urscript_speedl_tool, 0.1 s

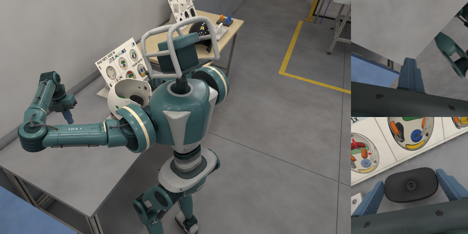R -193 1095 1468, -58 63 51, 67 1 74, 93. L -437 830 853, 21 97 -15, 98 -22 -2, 0. Base. Camera 1151, 3 68 74, 100 -4 0

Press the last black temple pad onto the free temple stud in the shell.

speedl(in_tool([0.140, -0.006, -0.143, -0.20, -0.33, 0.48]), a=5) # right
rq_move(61) # right
speedl(in_tool([0.000, 0.000, 0.000, 0.00, 0.00, 0.00]), a=5) # left
rq_move(255) # left
set_base([0.000, 0.000, 0.00])
